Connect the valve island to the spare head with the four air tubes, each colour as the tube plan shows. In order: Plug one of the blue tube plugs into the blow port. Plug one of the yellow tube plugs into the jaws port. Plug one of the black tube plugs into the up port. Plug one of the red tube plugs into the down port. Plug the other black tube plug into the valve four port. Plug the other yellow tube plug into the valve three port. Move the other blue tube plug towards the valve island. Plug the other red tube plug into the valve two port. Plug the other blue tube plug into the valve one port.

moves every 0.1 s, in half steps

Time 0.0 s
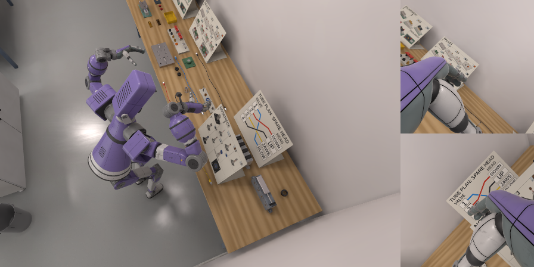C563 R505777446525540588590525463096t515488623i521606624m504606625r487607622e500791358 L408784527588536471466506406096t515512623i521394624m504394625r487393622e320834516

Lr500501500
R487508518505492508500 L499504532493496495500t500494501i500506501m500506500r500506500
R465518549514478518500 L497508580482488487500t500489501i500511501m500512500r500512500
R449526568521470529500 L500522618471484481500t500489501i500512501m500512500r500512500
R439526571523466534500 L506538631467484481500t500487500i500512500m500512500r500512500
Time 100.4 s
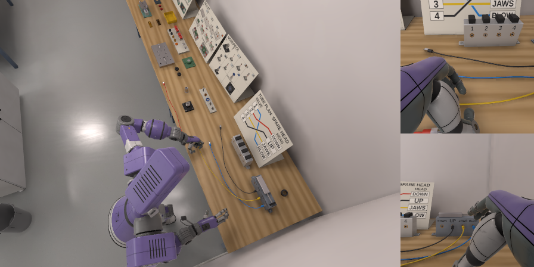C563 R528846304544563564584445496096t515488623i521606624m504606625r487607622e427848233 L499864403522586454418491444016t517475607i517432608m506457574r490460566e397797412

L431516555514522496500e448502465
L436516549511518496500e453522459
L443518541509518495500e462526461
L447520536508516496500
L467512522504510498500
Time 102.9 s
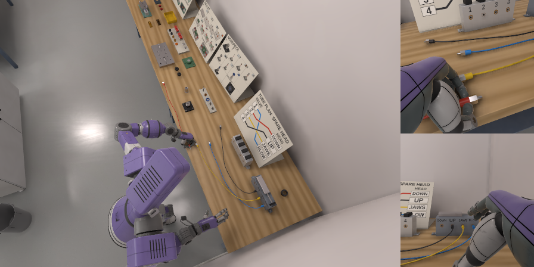C563 R528846303544563564584445496096t515488623i521606624m504606625r487607622e427848233 L489880416516590460407500462003t518467606i519443608m506457574r490460566e395807406

Lt501490496i502509495
Lt500490496i501510495m500500497r500500497
Lt500491496m500500497r500500497
Lt500490496m500500497
L506484489499498502500t501490495m500500497r500500497e499484507
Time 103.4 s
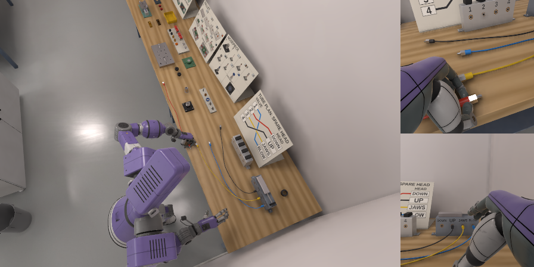C563 R528846304544563564584445496096t515488623i521606624m504606625r487607622e427848233 L489880416516590460407500462001t518466606i519444607m506457569r490460561e395807406

L512460476497496500500m500500497e497466513
L521446463497492500500t501493496i502508496m500500497r500499497e494460513
L525448451495488503500t501492496m500500497e496476507
L538460433492482504500t501491496i502509495r500499498e503512497
L546478416489476504500t500490495i501511494m500499498r500499498e508556481
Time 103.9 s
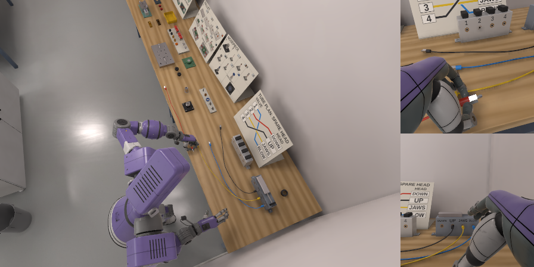C563 R528846304544563564584445496096t515488623i521606624m504606625r487607622e427848233 L495869404518589458411496454001t518466606i520444608m506456564r490459557e394802408

L552490408488472505500
L554492407489470507500t501490495i502510494r500499499
L555494405489470507500m500499499
L555494402488470505500
L552494406488470505500
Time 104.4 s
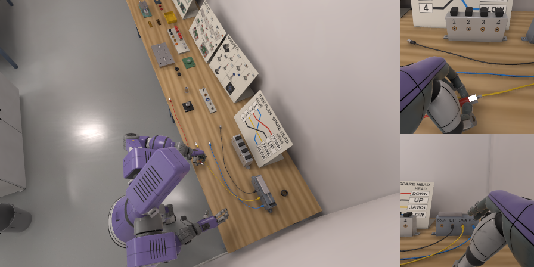C563 R528846304544563564584445496096t515488623i521606624m504606625r487607622e426848233 L510867378525585454428486433002t518466606i519444608m506455563r490457556e405828398

L554496407488470505500
L560496409486468507500
L567498413485466509500
L575500422485462509500
L581502430482456509500
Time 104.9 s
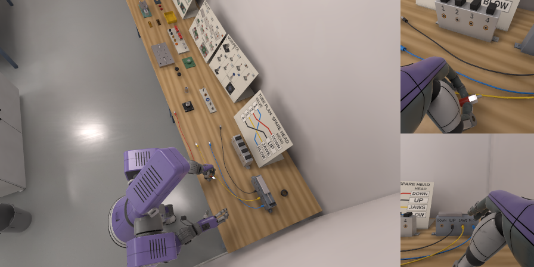C563 R528846304544563564584445496096t515488623i521606624m504606625r487607622e426848233 L528866355535581453454472416002t518466606i519444608m506455562r490457556e432850375

L584504445481454510500e614522415
L586504459481454510500e614498454
L587506470481454510500e612482481
L589508477481452510500e610470490
L588508482482452509500e604462490
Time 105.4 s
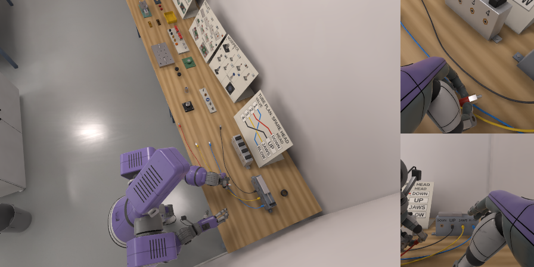C563 R528846304544563564584445496096t515488623i521606624m504606625r487607622e426848233 L552867344547577457496453412002t518466606i519444608m506455562r490457556e462849363

L588506482482454509500e601456488
L585508485482458509500e594452484
L583506491485462509500e584452471
L568506502491476505500
L552508512
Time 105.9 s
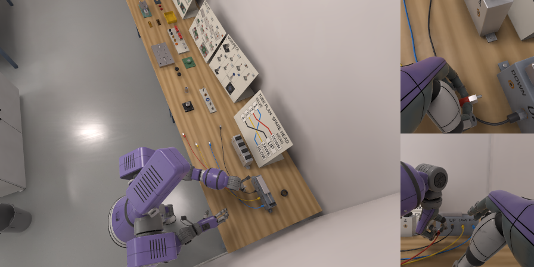C563 R528847304544563564584445496096t515488623i521606624m504606625r487607622e426848233 L575869341555576466530443423002t518466606i519444608m506455562r490457556e486837357

L529506511
L511502506
Lt501491495i502509495
Lt501494497i501506497
Lt501496498i501504498
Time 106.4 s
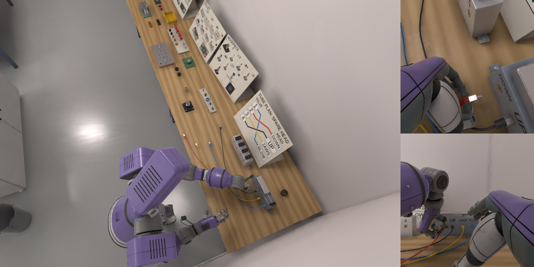C563 R528846304544563564584445496096t515488623i521606624m504606625r487607622e427848233 L579870343556576466530443424002t518466606i519444608m506455562r490457556e488835356

hold
L500500500500498500500
Lt500496498
L504500501
L513500506
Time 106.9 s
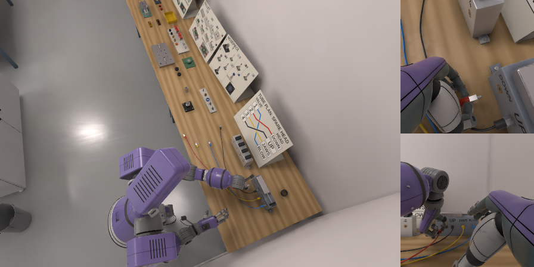C563 R528846304544563564584445496096t515488623i521606624m504606625r487607622e427848233 L579870343556576466531443424002t518466606i519443608m506455562r490457556e489835356

L521500509497498500500
L524498509496498502500
L521498509
L518500507
L513500506500498500500
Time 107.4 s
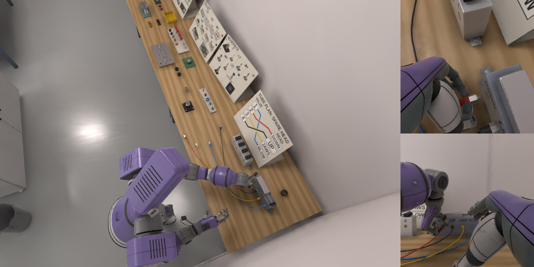C563 R528846304544563564584445496096t515488623i521606624m504606625r487607622e427848233 L584870345555576465532442425002t518466606i519443608m506455562r490457556e493830356

L512500505
L510498503
L512498502
L512498502
L513496503t502495498i501506497
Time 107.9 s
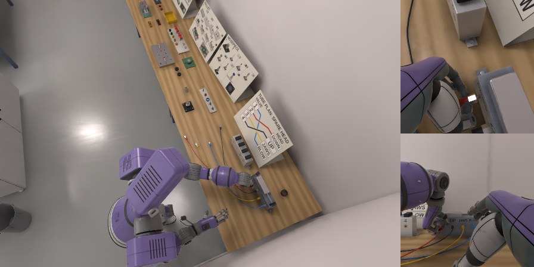C563 R528846304544563564584445496096t515488623i521606624m504606625r487607622e426848233 L587870346556576466533442426002t517466606i519443608m506455562r490457556e495828355

L515496504t502494497i501508496
L515496504t502493497
L515494504t502492496i501510495
L515492504t503491495i502511494
L515492504
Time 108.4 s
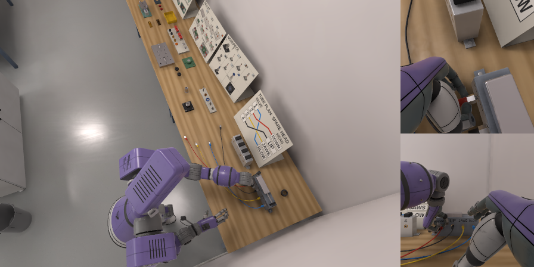C563 R528846303544563564584445496096t515488623i521606624m504606625r487607622e426848233 L588869347555576466533442426002t516465606i518443608m506455562r490457556e496827355

L515492504
hold
L506496502
L502498501
L497502500
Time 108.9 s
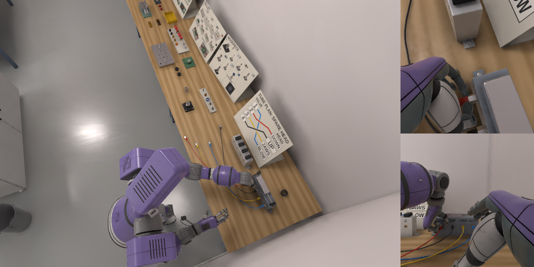C563 R528846304544563564584445496096t515488623i521606624m504606625r487607622e427848233 L588869347556576466533442426002t518466606i521443608m506455562r490457556e496827355

L496502499
L496502499t501491496
Lt501495498i499508496
hold
Lt501493496i500508495
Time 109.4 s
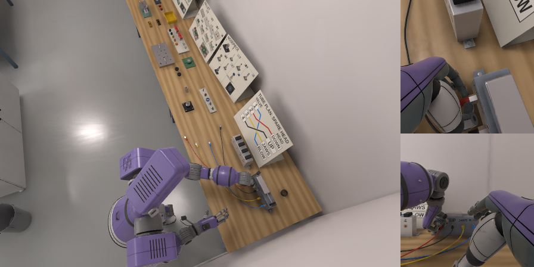C563 R528846304544563564584445496096t515488623i521606624m504606625r487607622e427848233 L588869347556575466533442425002t519466607i519444608m506455562r490457556e496828355

Lt501491495i502508495
Lt501490494i502509494
Lt501489494i502510494
hold
hold
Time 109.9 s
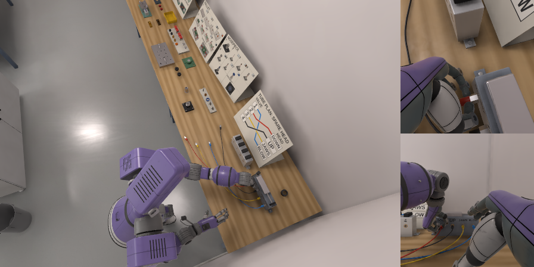C563 R528847304544563564584445496096t515488623i521606624m504606625r487607622e426848233 L587870347555576466533442425002t520466606i524444609m506455562r490457556e496828355

Lt500490495
Li496511492
Lt500493497i496510493
L504496501t500499499i499501499
L504498501t501501500i502499500
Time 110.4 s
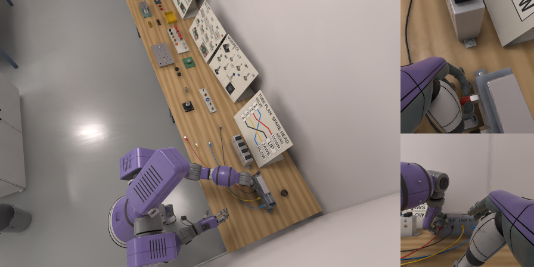C563 R528846304544563564584445496096t515488623i521606624m504606625r487607622e427848233 L587870347555576466533442426002t520466606i524444609m506455562r490457556e496828355

Lt500502500i501498500
Lt501503500i502498500
Lt500503500i501498500
Lt499508500i498491499m500501505r500501504
Lt498509500i495487499m500501506r500501505
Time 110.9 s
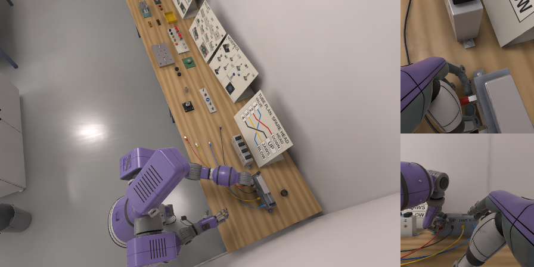C563 R528846304544563564584445496096t515488623i521606624m504606625r487607622e427848233 L588870347556575466533442426009t520471606i526439609m506455563r490458556e496827355

L493494502t497505500i492490499m500500506r500501505
L475476508t498500500i495497500m500500506r500501506
L458460510i496501500m500500505r500501505e474522528
L445450501m500501505r500501504e470524527
L439450489e473520530
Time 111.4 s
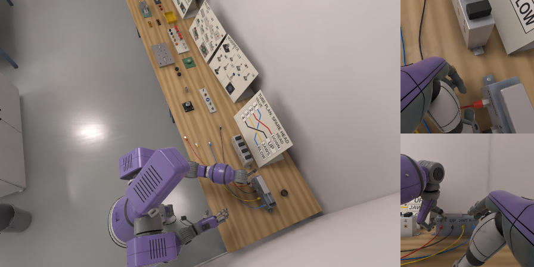C563 R528846304544563564584445496096t515488623i521606624m504606625r487607622e427848233 L580862348556575466533442425017t517475606i518431608m506456573r490460565e491832359

L441456480r500500501e478516523
L452468486497502495500e471524510
L471488504489504478500
L484504523487504463500
L482496540487504453500
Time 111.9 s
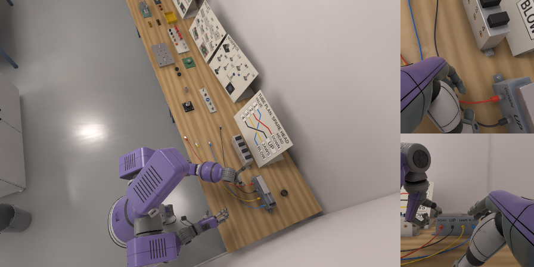C563 R528846304544563564584445496096t515488623i521606624m504606625r487607622e427848233 L570855347566564461522434428016t517475606i517431608m506457574r490460566e479840365

L472480550491504445500
L461460556497502443500e384532552
L450446560504502441500e379520556
L441436562512502445500
L429438564520500451500
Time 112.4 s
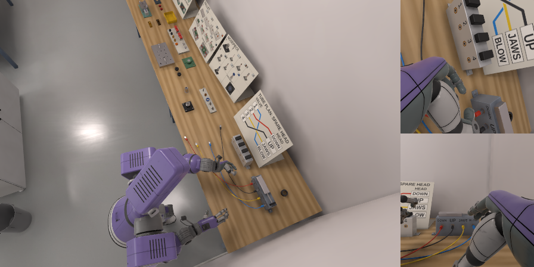C563 R528846304544563564584445496096t515488623i521606624m504606625r487607622e427848233 L559843362587525458484433428016t517475606i517431608m506457574r490460566e448848378

L420446569526498459500
L414464569530496470500e375476535
L409486575535494480500e371464531
L408508577538494492500
L408526577539494503500
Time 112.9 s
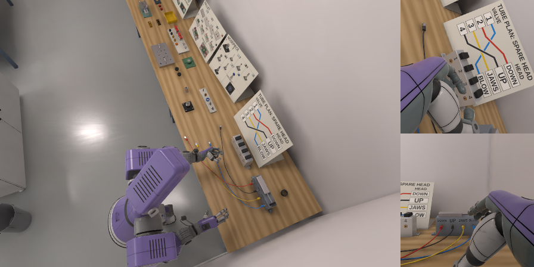C563 R528846304544563564584445496096t515488623i521606624m504606625r487607622e427848233 L536835382593515465473462412016t517475606i517431608m506457574r490460566e414840387

L407532571539498509500
L402532565543502514500e390424510
L402524556544506516500
L412512547541510516500
L429506535534508515500
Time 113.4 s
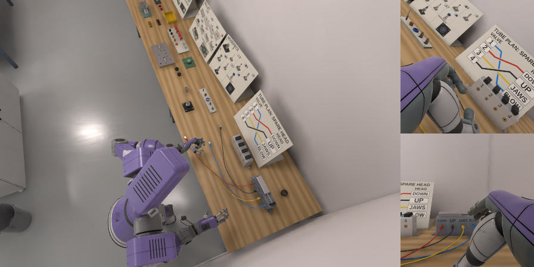C563 R528846304544563564584445496096t515488623i521606624m504606625r487607622e427848233 L510842398588538472472495404016t517475606i517431608m506457574r490460566e387820389

L465502518519504508500
L491502505
hold
hold
hold
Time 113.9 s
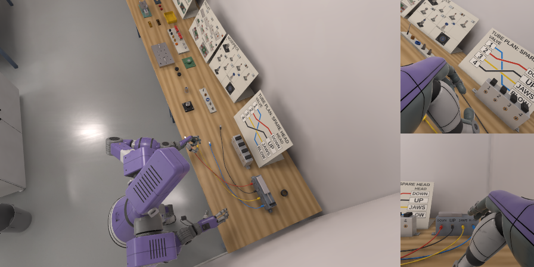C563 R528846304544563564584445496096t515488623i521606624m504606625r487607622e426848233 L506843400586544474470502405016t517475606i517431608m506457574r490460566e383816388

B500502500
B500504501
B500506501
B500508501
B500510501
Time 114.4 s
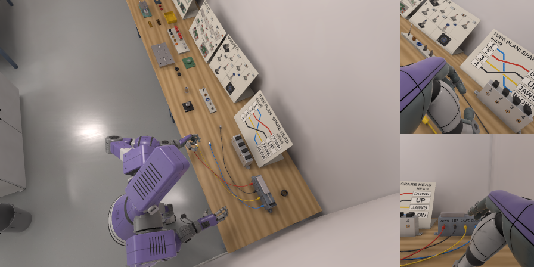C563 R528846307544563564584445496096t515488623i521606624m504606625r487607622e426848235 L505843403586544474470502404016t517475606i517431608m506457574r490460566e382816390

B500511502
B500513502
B500515503
B501517503
B501520503
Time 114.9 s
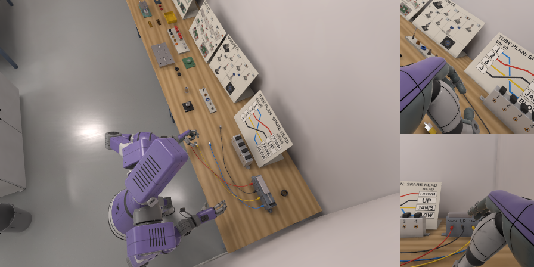C563 R526846315544563564584445497096t515488623i521606624m504606625r487607622e426848242 L502843412586544475471502404016t517475606i517431608m506457574r490460566e380816397

B500522503
B500523504
B500524504
B500525504
B500528505
